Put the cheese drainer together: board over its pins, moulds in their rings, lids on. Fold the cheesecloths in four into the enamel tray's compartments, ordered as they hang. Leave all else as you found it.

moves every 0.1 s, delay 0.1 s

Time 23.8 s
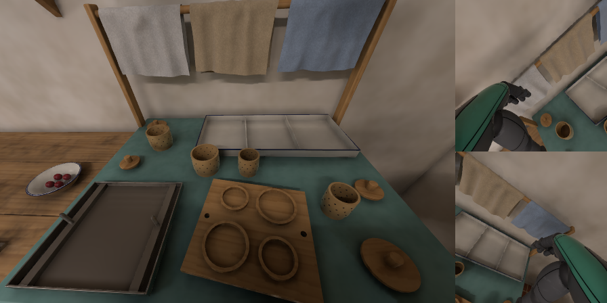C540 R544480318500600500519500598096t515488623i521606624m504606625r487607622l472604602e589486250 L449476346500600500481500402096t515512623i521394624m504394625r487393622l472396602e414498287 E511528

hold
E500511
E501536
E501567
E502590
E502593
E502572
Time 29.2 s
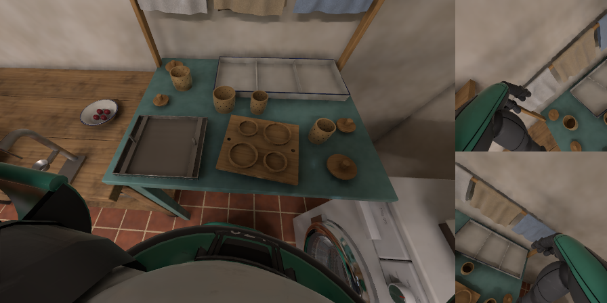C559 R547476335500600500520500598096t515488623i521606624m504606625r487607622l472604602e588483266 L453472364500600500480500402096t515512623i522395624m505394625r488430617l473419609e424494302 E512554

Lr502516459l505528452
Lr501502485l501504471
Lr500500498l500499493
Lt500498501i500506501m500503500r500500497l500499497
L501501500t500495501i500508501m500505500l500500498
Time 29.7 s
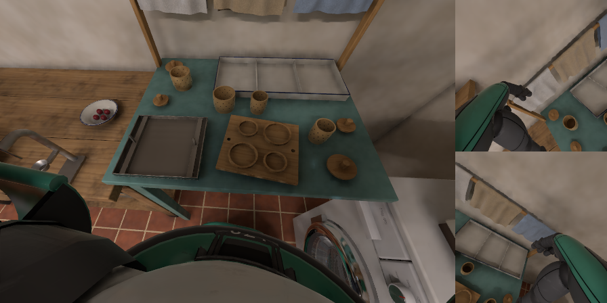C559 R547476335500600500520500598096t515488623i521606624m504606625r487607622l472604602e588483266 L453472364500600500480500402096t515512623i524395624m506394625r490460570l479461562e424494302 E512554

L502502499m500505500
L504506496500502500500t500494501m500505500e491503498
L508511493500503500500t500497501m500501500e485506497
L513519490500505500500t500490502i500504501m500504501r500499499l500500499e480511497
L518524488500506500500t500498500i499500500m500502500r500499500l501500500e477513497
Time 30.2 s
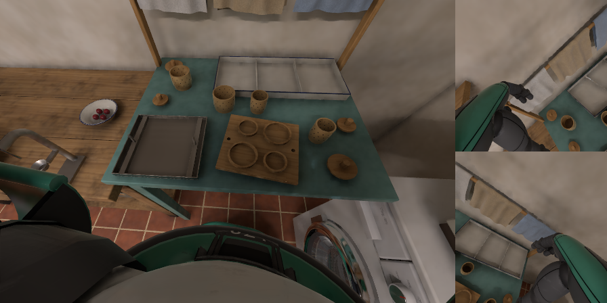C559 R547476335500600500520500598096t515488623i521606624m504606625r487607622l472604602e587483266 L456475363500600500477500403089t515505625i524403625m506400625r490460566l479461560e420495301 E512554

L521531486500507500500t500494501i500503501m500504500r500500499l500500499e475515496
L523534484500508499500t500488501i500507501m500507500r500500497l500500498e477517496
L523537482499509499500t500503499i500499500m501500500r500500501l500500501e482521499
L523535482499509499500m500498500r500500501l500500501
L524533483499509499500i500494499
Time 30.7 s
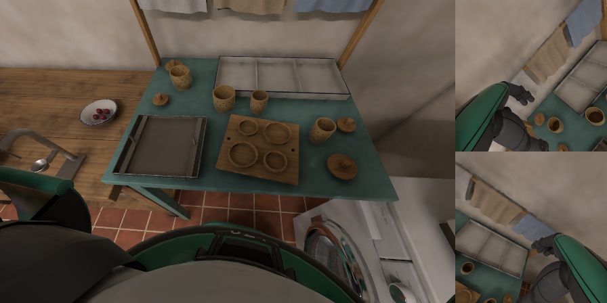C559 R547476335500600500520500598096t515488623i521606624m504606625r487607622l472604602e587484266 L466491355500600501465500406076t515497626i524407626m506405626r490460565l479461559e409503300 E512554

L524533483499508500500
L525532483499508500500
L525533483500508500500
L525535483500509500500
L525535483500509499500
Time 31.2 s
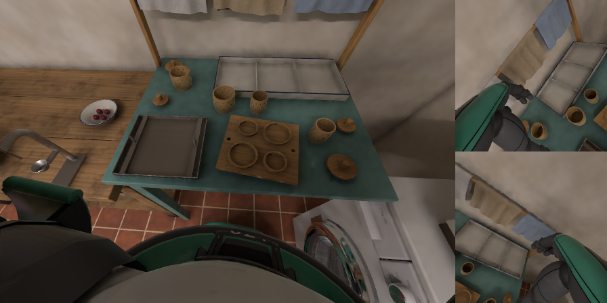C559 R547476335500600500520500598096t515488623i521606624m504606625r487607622l472604602e587483266 L479508346500600501452500412086t515504624i524403626m506403625r490460566l478461560e405513301 E512554

L525535483499508499500e496513500
L524535483499508500500e496512500
L524535483500508500500e500514502
L523535484500508500500e501519504
L524533484500509499500
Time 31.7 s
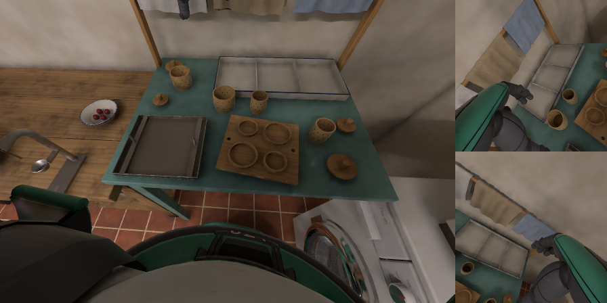C559 R547476335500600500520500598096t515488623i521606624m504606625r487607622l472604602e588484266 L491527338500600500440500420086t515504624i524403626m506403625r490460566l478461560e404520302 E512554

L523537484499509500500
L524534483500508500500
L524534482500507500500
L524533480500507499500
L523533481500507500500
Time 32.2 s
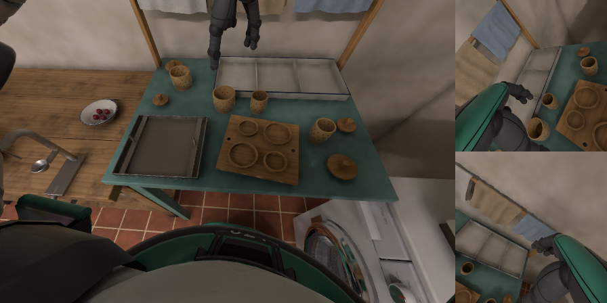C559 R547476335500600500520500598096t515488623i521606624m504606625r487607622l472604602e587483266 L503544329500600500429500430086t515504624i524403626m506403625r490460566l478461560e407528304 E512554

L523532482500507500500
L524533482500507500500
R500500500 L524534481500506499500
L523534481500506499500
L521534483500505500500e512513504
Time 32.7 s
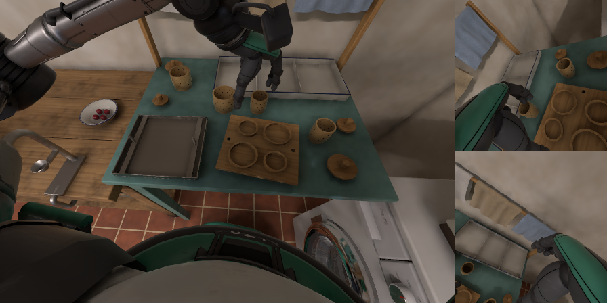C559 R547476335500600500520500598096t515488623i521606624m504606625r487607622l472604602e587483266 L515561320500600500421500438086t515504624i524403626m506403625r490460566l478461560e412535307 E512554

L518533486500505500500e512512503
L513531490
L508530494500502500500
L504526497
L501523498
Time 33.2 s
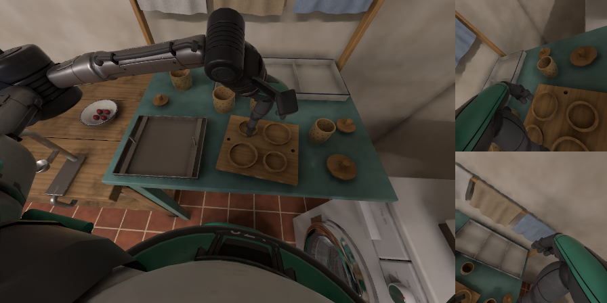C559 R547476335500600500520500598096t515488623i521606624m504606625r487607622l472604602e588484266 L522577315500600500418500443086t515504624i524403626m506403625r490460566l478461560e417542308 E512554

L499518498
L499513499
L499507499
L499503500
hold
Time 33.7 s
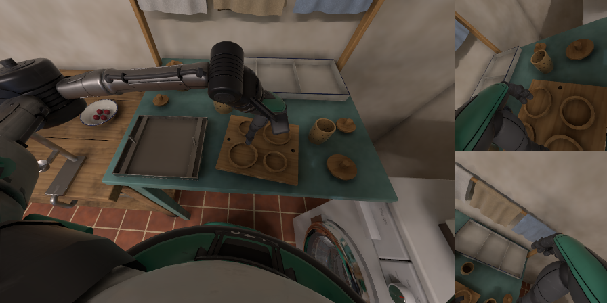C559 R547476335500600500520500598096t515488623i521606624m504606625r487607622l472604602e588484266 L522584314500600500418500443086t515504624i524403626m506403625r490460566l478461560e417546307 E512554

L500500500
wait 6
L500501500
L500504500
L500511501
L499518501
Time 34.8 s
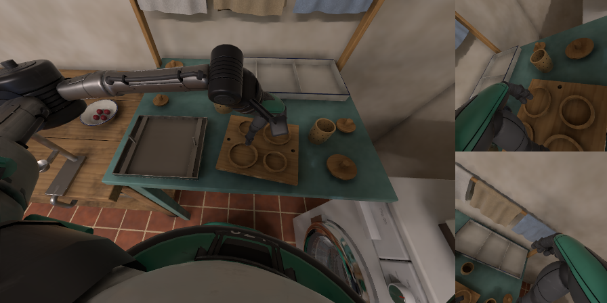C559 R547476335500600500520500598096t515488623i521606624m504606625r487607622l472604602e588484266 L522586314500600500418500443086t515504624i524403626m506403625r490460566l478461560e417547307 E512554

L499522501
L499522501
L500516501
L500509500
hold
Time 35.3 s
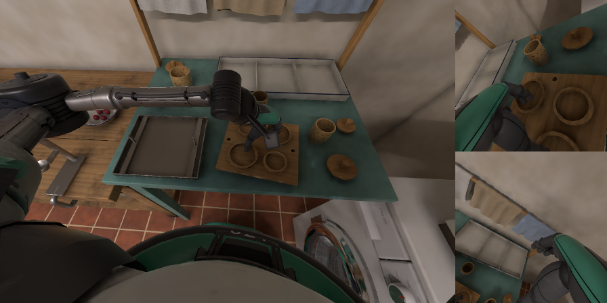C559 R547476335500600500520500598096t515488623i521606624m504606625r487607622l472604602e588484266 L522595315500600500418500443086t515504624i524403626m506403625r490460566l478461560e416551305 E512554

L500501499
hold
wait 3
L500501500
L500502500
L500503500
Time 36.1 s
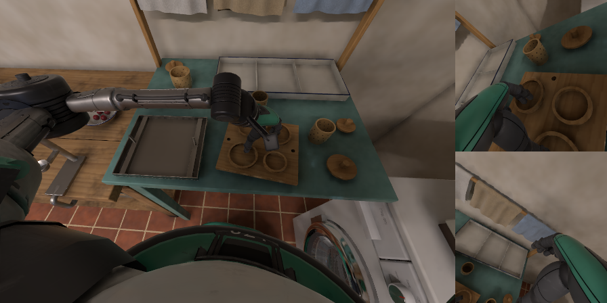C559 R547476335500600500520500598096t515488623i521606624m504606625r487607622l472604602e588484266 L522596315500600500418500443086t515504624i524403626m506403625r490460566l478461560e416552305 E512554

L500503500
L500503499
L500503499e499498500
L500500500
L500499500m501500500
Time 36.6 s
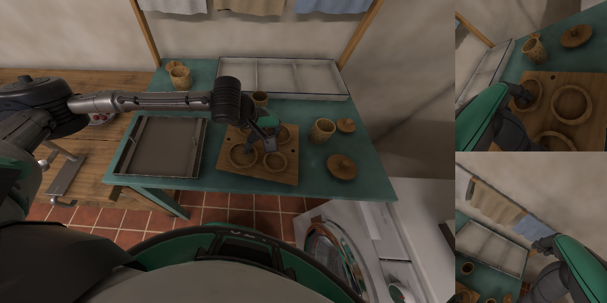C559 R547476335500600500520500598096t515488623i521606624m504606625r487607622l472604602e588484266 L522597315500600500418500443086t515504624i524403626m506403625r490460566l478461560e416552305 E512554

hold
hold
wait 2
Lt500499500i500499500m500501500
L499500499t500493500i500505500m500506500
Lt500488500i500511500m500512500
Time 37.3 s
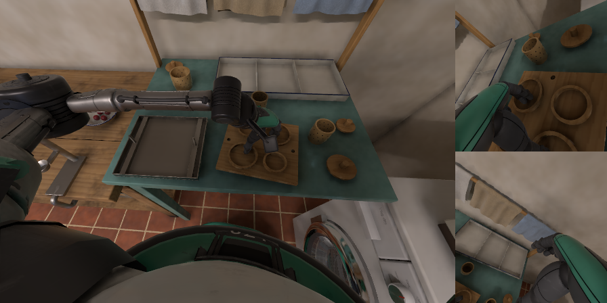C559 R547476335500600500520500598096t515488623i521606624m504606625r487607622l472604602e588484266 L522597315500600500418500443086t515504624i524402626m507403625r490460566l478461560e416552305 E512554

Lt500488500m500512500
Lt500488500i500510500m500512500
Lt500489500i500511500m500512500
Lt500489500i500511500m500512500
L500500500t500502500i500511500m500499500
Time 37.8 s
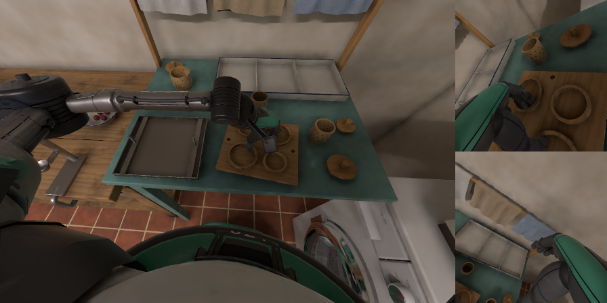C559 R547476335500600500520500598096t515488623i521606624m504606625r487607622l472604602e588484266 L521597315500600500418500443056t515488624i524417626m507417625r490460566l478461560e416552305 E512554

Lt500491499i500502499m499504499
Lt501473495i499509498m499511497r500500497l501500498
Lt503457488i498516496m499519494
Lt503457487i498519497m499520494r500500497l501500497
Lt504456486i499522496m499523493r500500497l501500497
Lr500500497
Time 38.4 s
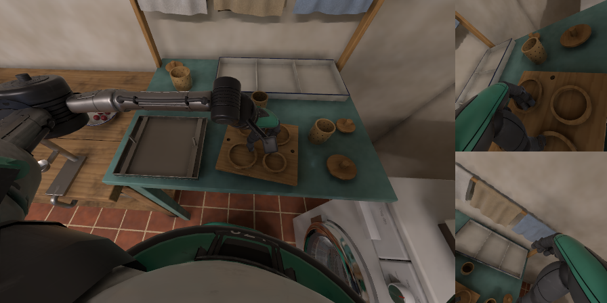C559 R547476335500600500520500598096t515488623i521606624m504606625r487607622l472604602e588484266 L521597315500600500418500443051t515486624i523420625m506419625r490460563l479461557e416552305 E512554

Lr500500497l500500498
Lt503457486r500500497l500500498
hold
Lr500499497l500499498
hold
hold
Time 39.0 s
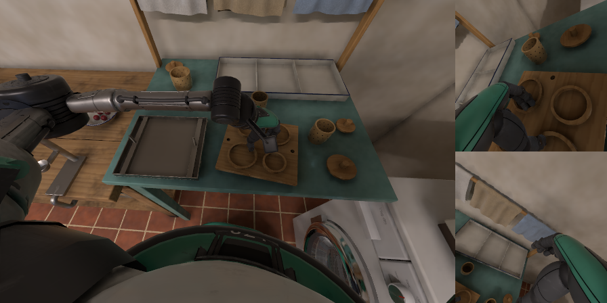C559 R547476335500600500520500598096t515488623i521606624m504606625r487607622l472604602e588484266 L521597315500600500418500443051t516486624i524420625m506419625r491460558l479460553e416552305 E512554

Lr499499499l500499499
hold
L500498500
L499496500i498521496r500499499l500499499
L500494500
L500493499500501499500
L501492499
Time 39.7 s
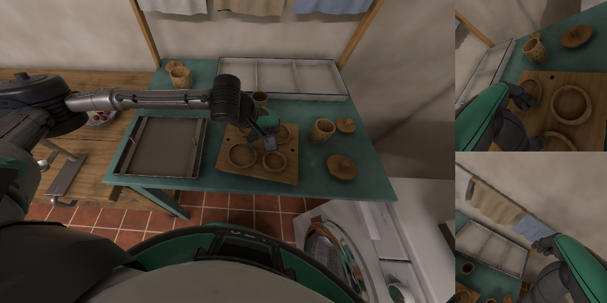C559 R547476335500600500520500598096t515488623i521606624m504606625r487607622l472604602e588484266 L521596315500600500418500443045t516482624i523423625m506421625r490458556l478458551e415551305 E512554

L500494500t503462485i499520495m500523493r500499500
L500495500t501487495i500512497m500511498
Lt497529512i502491504m501489507r500502510l501503508
L500501500m501487506
L500501500m501487505
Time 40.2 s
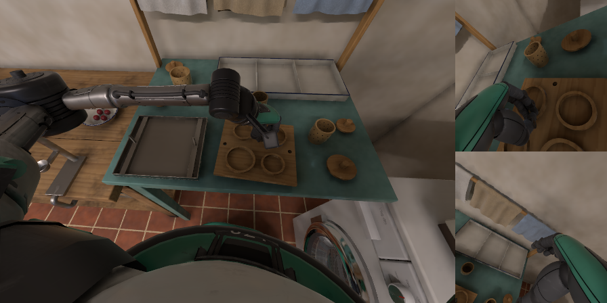C559 R547476335500600500520500598096t515488623i521606624m504606625r487607622l472604602e588484266 L521594315500600500417500444004t516457620i523437624m506439623r490459561l479460555e415550305 E512554

Lt499511502i500496500m500495501r500500502
Lr500500501l500500501
hold
hold
Lt500506500i500494500m500494500
Lt500512500i500489500m500489500
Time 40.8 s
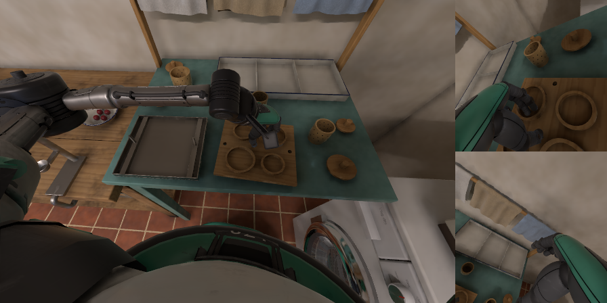C559 R547476335500600500520500598096t515488623i521606624m504606625r487607622l472604602e588484266 L521594315500600500417500444031t515476625i524430625m506430625r490460566l479461560e415551305 E512554

L498499499500498500500t500516500i500484500m500484500
L497499498500497500500t500518500i500482500m500483500
L496500497501496500500t500515500i500486500m500486500
L496500497501496500500
L496500497500497500500i500497500
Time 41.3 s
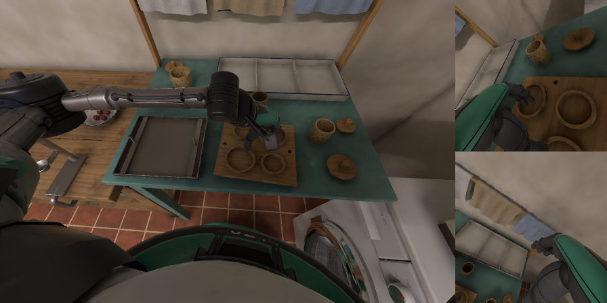C559 R547476335500600500520500598096t515488623i521606624m504606625r487607622l472604602e588484266 L520594314500600501420501441076t515498625i524408625m506408625r490460566l479461560e415551305 E512554

L497500498500497500500
L498500498
L499500498
hold
hold
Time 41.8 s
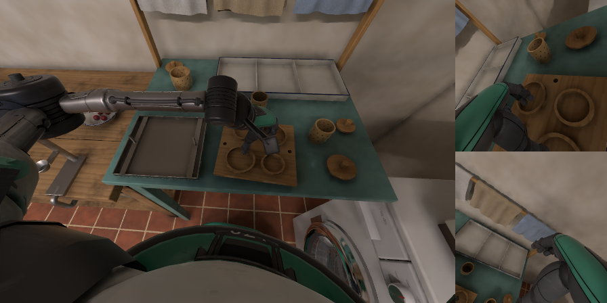C559 R547476335500600500520500598096t515488623i521606624m504606625r487607622l472604602e588484266 L519594313501600501422501438080t515501625i524406625m506406625r490460566l479461560e414551304 E512554

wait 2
L500501500
L500503499
L500506499
L499507499
L499507499
L499505499
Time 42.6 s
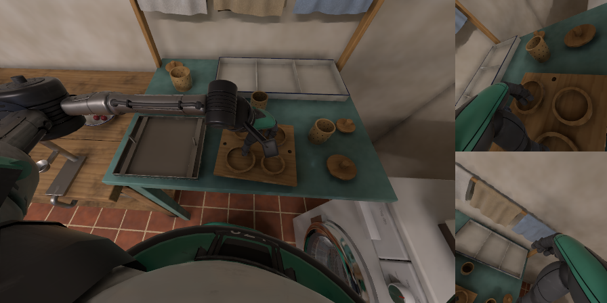C559 R547476335500600500520500598096t515488623i521606624m504606625r487607622l472604602e588484266 L519596313500600501422501438080t515501625i524406625m506406625r490460566l479461560e414552304 E512554

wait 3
L500501500
Lt501499499
L500502500
hold
Lm500499500
L500502500
hold
Lt500499501
hold
Lm500499501
hold
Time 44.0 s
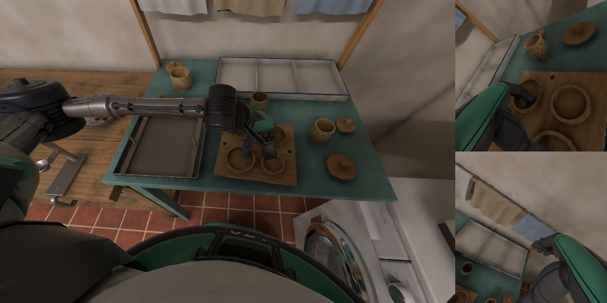C559 R547476335500600500520500598096t515488623i521606624m504606625r487607622l472604602e588484266 L519597313500600501422501438080t515501624i524406625m506406625r490460566l479461560e414553304 E512554

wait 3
Lt500495500i500506500m500505500
Lt500490500i500511500m500511500
Lt500489500i500512500m500512500
Lt500488500i500512500m500512500
L500502500t500488500i500512500m500512500
Lt500488500i500499500m500512500
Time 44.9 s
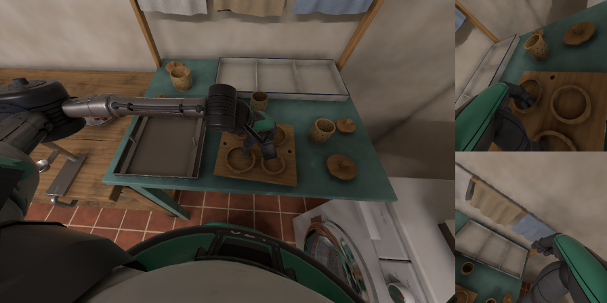C559 R547476335500600500520500598096t515488623i521606624m504606625r487607622l472604602e588484266 L519597313500600501422501438063t515495624i524418625m506416625r490460566l479461560e414553304 E512554

Lt500488500i500498500m500499500
L499502499t500497500i500502499m500501499
L499502499t501489499i499508499m500505498r500500498l500499498
Lt502483498i499512499m500512497r500500497l501500497
Lt502480498i499512499m499513497l501499497
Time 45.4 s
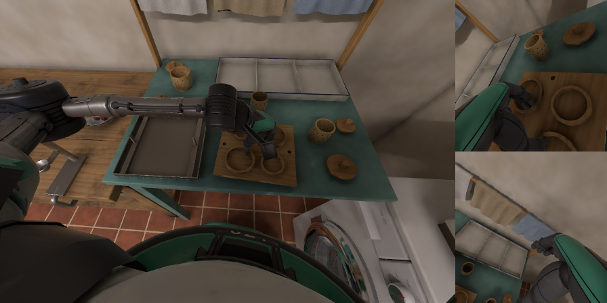C559 R547476335500600500520500598096t515488623i521606624m504606625r487607622l472604602e588484266 L519597313500600501422501438055t515489624i524420625m507419625r490460566l478461559e414553304 E512554

Li499512499r500500497l501499497
Lt502479498r500500497
Lt502479497l500500498
Lr500500497l500500498
hold
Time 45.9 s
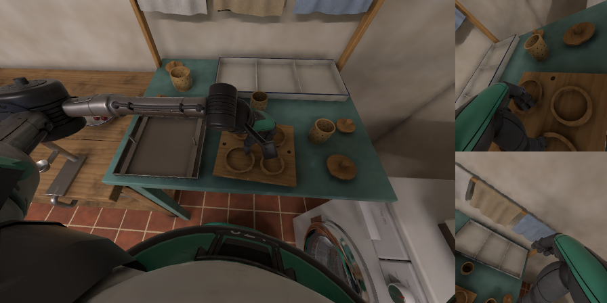C559 R547476335500600500520500598096t515488623i521606624m504606625r487607622l472604602e588484266 L519597313500600501421501438052t515489624i523422625m506421625r490460561l479460554e414553304 E512554

Lr500499497l500499498
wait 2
L500500500r500499498l500499498
L499501499
hold
L499500499t501479497r499499499
L499499499
L500497500
L500496500
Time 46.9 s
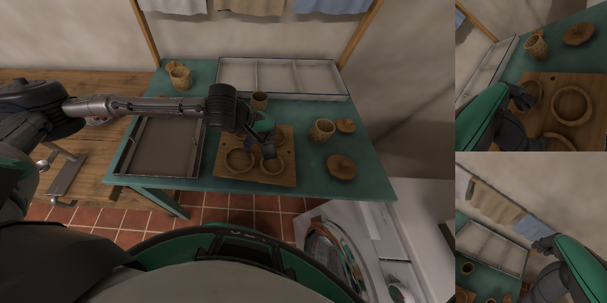C559 R547476335500600500520500598096t515488623i521606624m504606625r487607622l472604602e588484266 L519597312500600501422501438052t515489624i523422626m506421625r490458556l478458551e414553304 E512554

L501495500
L500495500
L500496500
L500497500
hold
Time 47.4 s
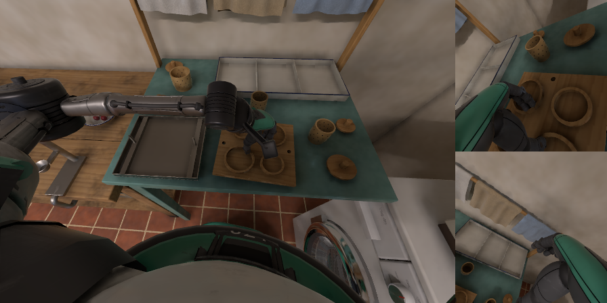C559 R547476335500600500520500598096t515488623i521606624m504606625r487607622l472604602e588484266 L519596312500600501422501438052t515489624i523422626m506421625r490458556l478458551e414552304 E512554

L500498500
hold
hold
hold
L500497500
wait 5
L500498499
L500497499
L500495499
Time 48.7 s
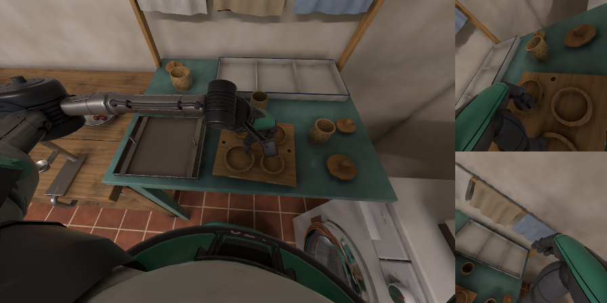C559 R547476335500600500520500598096t515488623i521606624m504606625r487607622l472604602e588484266 L519595313500600501422501438052t515489624i523422626m506421625r490458556l478458551e414552304 E512554

L500493500
L500493500
L500493500
L500493500
L499494500
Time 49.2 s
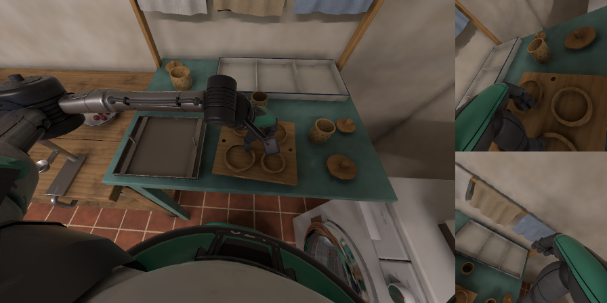C559 R547476335500600500520500598096t515488623i521606624m504606625r487607622l472604602e588484266 L519593313500600501422501438052t515489624i523422626m506421625r490458556l478458551e414551304 E512554

L499495499
hold
L500497500t500479497i500511498m500511498r500499500
hold
hold
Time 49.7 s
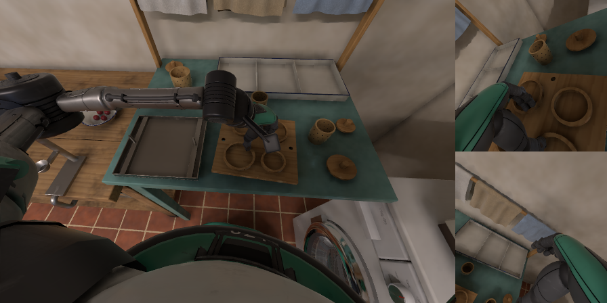C559 R547476335500600500520500598096t515488623i521606624m504606625r487607622l472604602e588484266 L519592312500600501422501438052t515489624i523422626m506421625r490458556l478458551e414551304 E512554

hold
L500498499
hold
L500496499
L500495499
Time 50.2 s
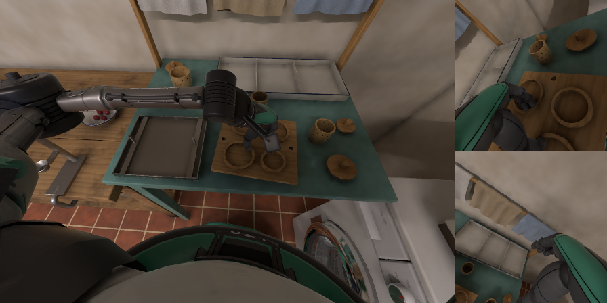C559 R547476335500600500520500598096t515488623i521606624m504606625r487607622l472604602e588484266 L519591313500600501422501438052t514489624i524422625m507421625r490457556l478458551e414551304 E512554

L500492499
L499489499
L498486499
L497485499
L495485500500499500500t502479497
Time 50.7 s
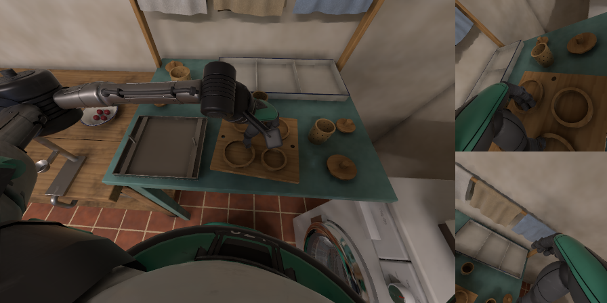C559 R547476335500600500520500598096t515488623i521606624m504606625r487607622l472604602e588484266 L518588312501600501422501438052t514489624i524422625m507421625r490457556l478458551e414549305 E512554

L492486501
L488489501
L484491501
L479493502500499500500
L476495502
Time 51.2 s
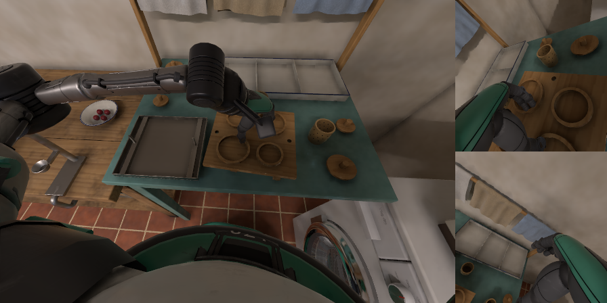C559 R547476335500600500520500598096t515488623i521606624m504606625r487607622l472604602e588484266 L514582313501600501422501437052t514489624i524422625m507421625r490457556l478458551e409546303 E512554

L474497502499499500500
L474499502499499500500e473490482
L474500502
L474501502500498500500t502483497i499511499m500511498
L473502502t501491498i499509499m500509499
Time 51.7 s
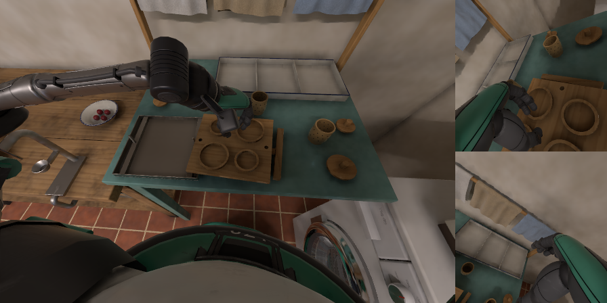C559 R547476335500600500520500598096t515488623i521606624m504606625r487607622l472604602e588484266 L501581314501600500423501436025t515471622i523431624m506431623r490457556l478458551e396542295 E512554

L501500500500500500500t499509503i501497502m500498502r500503510l501503509
Lt499505502i501497501m500497501r500503509l501503508
L512499499t500497500i500499500m500499500r500501505l501501505
Lt501484496i499507498m500507498r500499498l500499498
Lt501486496r500500497l501500497
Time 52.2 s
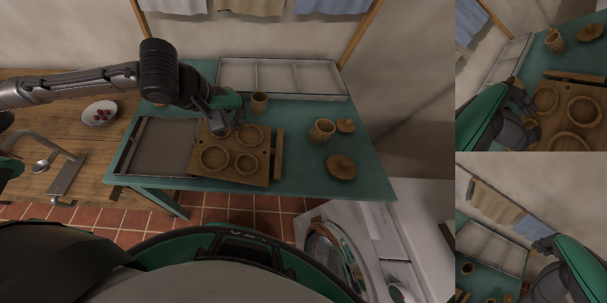C559 R547477335500600500520500598096t515488623i521606624m504606625r487607622l472604602e588484266 L499581314501600501424501435021t515470623i524434625m506433624r490460564l479461558e394542293 E512554

Lt499511503i501496502m500496502r500501503l500500502
Lt499519504i501490502m500490503r500501503
L500499500500501500500r500500502
L498499499500502500500r500500502l500500502
L495499499501504499500
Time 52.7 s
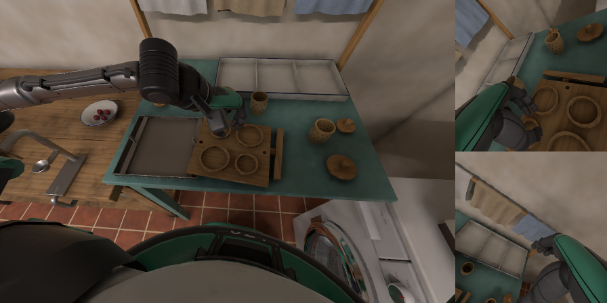C559 R547476335500600500520500598096t515488623i521606624m504606625r487607622l472604602e588484266 L499581314501600501424501436029t515475624i524431625m506430625r490460565l479461559e394542293 E512554

L492500497501507498500
L488499497502510497500
L485499496502512497500
L483499496502514496500
L483500495501515496500
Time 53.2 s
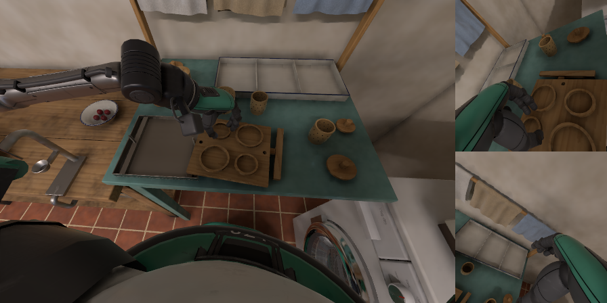C559 R547476335500600500520500598096t515488623i521606624m504606625r487607622l472604602e588484266 L494581313505600503416505446034t515477624i524429625m506429626r490460566l478461560e387540285 E512554

L482499495501515496500
L483500495502515496500
L484502496502515495500
L486504496501515495500
L487506495500515495500
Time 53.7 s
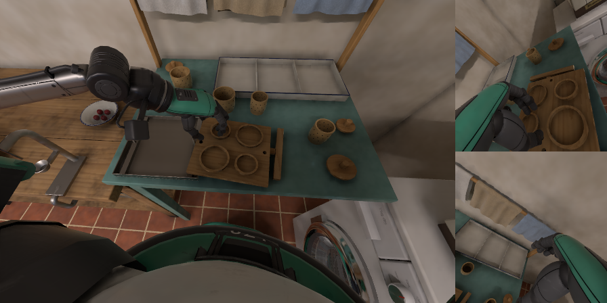C559 R547476335500600500520500598096t515488623i521606624m504606625r487607622l472604602e588484266 L486581311513599504405513470034t515477624i524429625m506429626r490460566l478461560e379534272 E512554

L488508495500515496500
L489509495501515495500
L489509494501515495500
L489509494500515495500
L490508494500514495500
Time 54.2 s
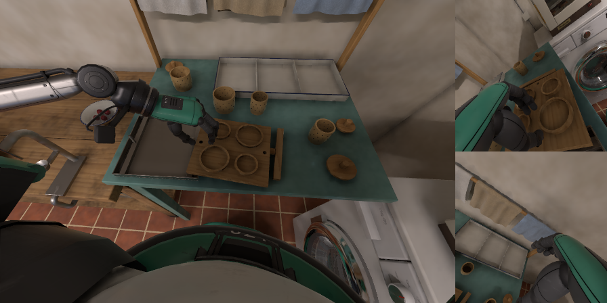C559 R547476335500600500520500598096t515488623i521606624m504606625r487607622l472604602e588484266 L480585308522598501403522496034t515477624i524429625m506429626r490460566l478461560e376532265 E512554

L491507494500513495500
L492506495500510497500
L494505497500508498500
L497503498
L499501498500502499500
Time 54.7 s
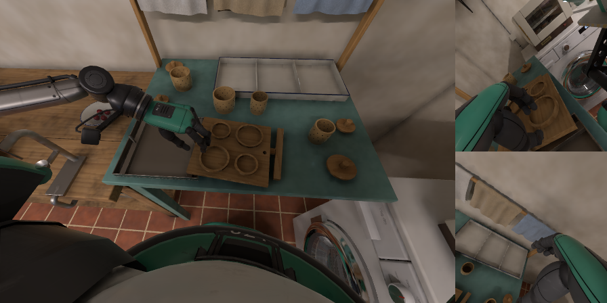C559 R547476335500600500520500598096t515488623i521606624m504606625r487607622l472604602e588484266 L476588305528596496405529515034t515477624i524429625m506429626r490460566l478461560e376532265 E512554

L500500499500501500500
hold
L500500500
hold
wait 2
Rr500497501
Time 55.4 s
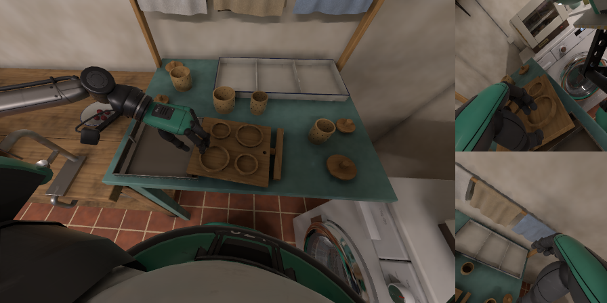C559 R547476335500600500520500598096t515488623i521606624m504606625r487607622l472604602e588484266 L476589305529596495406529517034t515477624i524429625m506429626r490460566l478461560e376532265 E512554

Ri501500500m501500500r500476499l501488505
Ri502500500m502500500r501442481l505457504
Rr502439455l507437481
Ri502500500r502460450l505449457
Rl503476457
Rr501499488
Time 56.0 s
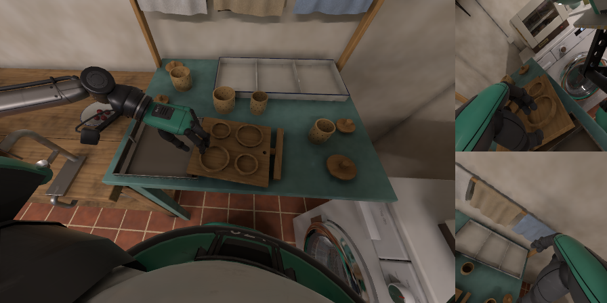C559 R547476335500600500520500598096t515488623i523605624m506606625r489541583l478541587e588484266 L476589305529596495406529517034t515477624i524429625m506429626r490460566l478461560e376532265 E512554

Rl501501491
Rr501500498
R499500500500499501500r500500498l500501497
R496502500500498503500r500500498
R492504501499497505500r500500498
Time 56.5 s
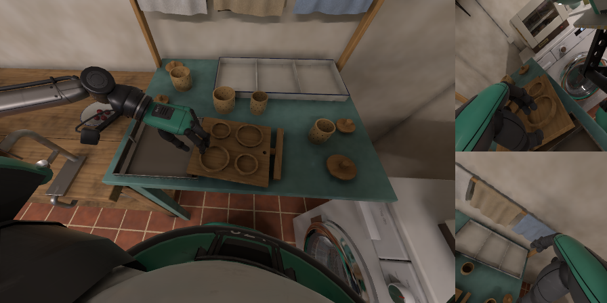C559 R547476335500600500520500598096t515488623i524605624m506606625r490539569l479539561e588484266 L476589305529596495406529517034t515477624i524429625m506429626r490460566l478461560e376532265 E512554

R488506501499495508500r500500498e504503501
R483507501498493511500e505504500
R480507499498492514500e507506500
R476507498497491517500r500501499e508509502
R473506495496490520500e509510501
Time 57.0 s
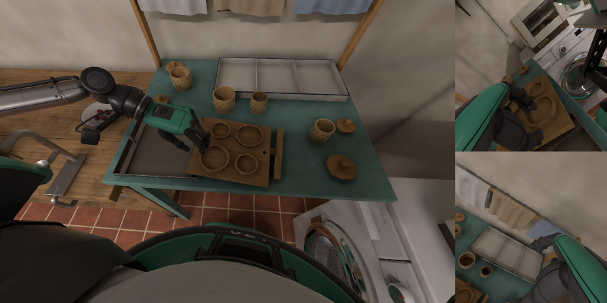C559 R540479336485599497510505599096t515488623i524605624m506606625r490539567l479539560e590486266 L476589305529596495406529517034t515477624i524429625m506429626r490460566l478461560e376532265 E512554

R469504493495489523500e510511501
R468501490494489526500e512513501
R467494486492489530500e513513501
R468489483490490533500e514515500
R470482480487491536500e514517500
